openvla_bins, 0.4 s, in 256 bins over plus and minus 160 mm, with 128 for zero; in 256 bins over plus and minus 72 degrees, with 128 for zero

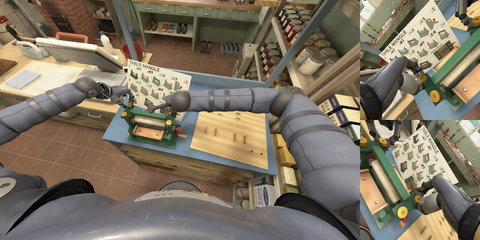R -41 -40 638, 0 53 85, -29 -81 50, 17, tips 15 30 124, 24 61 125, 7 63 126, -10 40 62, -21 39 56. L -266 -82 664, 0 53 85, -47 75 -47, 18, tips 16 -30 124, 24 -64 125, 6 -62 125, -10 -40 62, -21 -39 56. Base. Camera 747, 0 -52 -85

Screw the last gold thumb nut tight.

128 128 128 128 159 178 5 128 129 128 128 128 128 128 128 128 128 129 126 127 128 127 128 127 128 128 159 178 6 128 126 127 128 129 127 128 129 127 128 128 126 128 127 127 128 128 128
